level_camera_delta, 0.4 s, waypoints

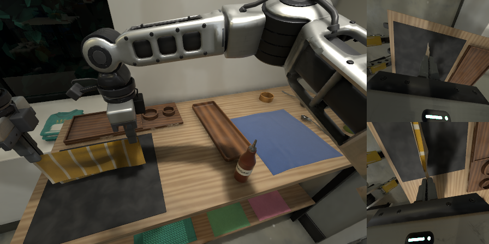R -130 291 287, 0 100 0, -27 0 96, 2. L -337 291 229, 0 100 0, -28 0 96, 2. Base. Camera 1238, 0 64 77, 100 0 0

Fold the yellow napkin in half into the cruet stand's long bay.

R500499502501500500498 L500499503500500500498
